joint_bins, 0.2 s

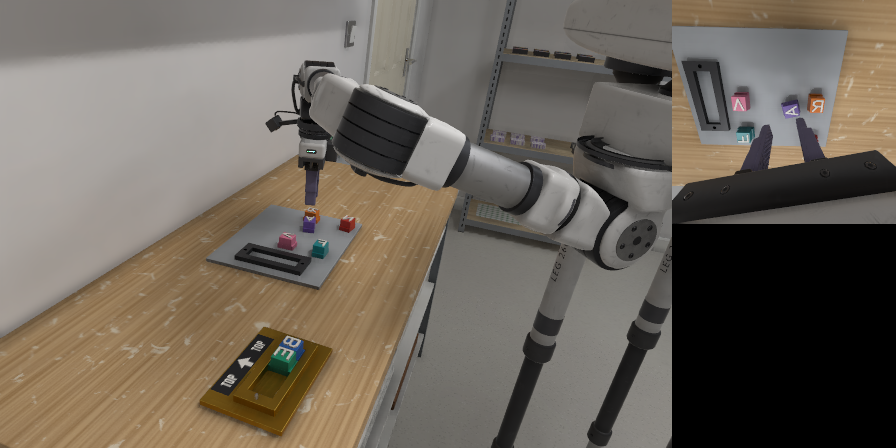R joints 0 109 90 99 71 88 -78, 561 -394 93, -1 1 -100, -34 -94 0, 34. Torso joints 585. Camera 793 485 463, -28 -86 -43, -96 27 9

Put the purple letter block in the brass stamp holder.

134 125 134 125 132 124 125 79 128
